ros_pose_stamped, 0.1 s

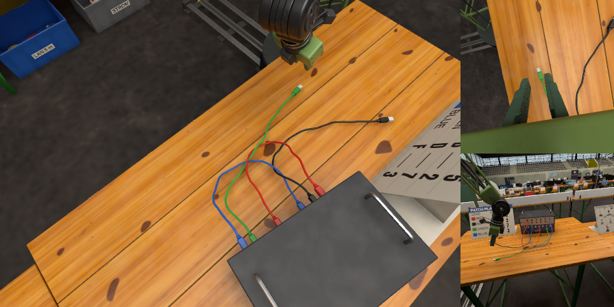R 797 65 131, -38 19 -91, 44 90 0, 27. Base. Camera 1358 95 726, -38 -18 -91, -35 94 -4
pose: {position: {x: 0.7973, y: 0.0650, z: 0.1315}, orientation: {x: -0.223, y: -0.950, z: -0.050, w: 0.211}}
gripper: {position: 0.0271}
base: {forward: 0.0000, left: 0.0000, turn_left: 0.000}

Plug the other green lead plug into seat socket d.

pose: {position: {x: 0.7976, y: 0.0641, z: 0.1225}, orientation: {x: -0.223, y: -0.950, z: -0.050, w: 0.212}}
gripper: {position: 0.0301}
base: {forward: -0.0001, left: -0.0001, turn_left: 0.000}
